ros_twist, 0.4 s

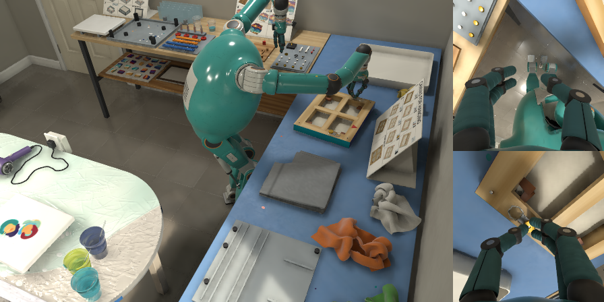R 623 -121 865, 0 -1 -100, -100 -5 0, 2, tips 0 -8 145, 12 10 147, -12 12 147. L 292 137 1052, 1 1 -100, -1 -100 -1, 40, tips 0 29 146, 12 -28 147, -12 -28 147. Base. Camera -264 -1660 2027, 9 74 -67, 98 -19 -7

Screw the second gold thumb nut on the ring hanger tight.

right_twist: {linear: {x: -0.003, y: -0.004, z: 0.000}, angular: {x: -0.01, y: -0.02, z: -2.19}}
right_gripper: {position: 0.000}
right_thumb: {thumb_x: 0.000, thumb_y: 0.000, thumb_z: 0.000}
right_index: {index_x: 0.000, index_y: 0.000, index_z: 0.000}
right_middle: {middle_x: 0.000, middle_y: 0.000, middle_z: 0.000}
left_twist: {linear: {x: 0.000, y: 0.000, z: 0.000}, angular: {x: 0.00, y: 0.00, z: 0.00}}
left_gripper: {position: 0.040}
left_thumb: {thumb_x: 0.000, thumb_y: 0.000, thumb_z: 0.000}
left_index: {index_x: 0.000, index_y: 0.000, index_z: 0.000}
left_middle: {middle_x: 0.000, middle_y: 0.000, middle_z: 0.000}
cmd_vel: {linear: {x: 0.000, y: 0.000}, angular: {z: 0.000}}
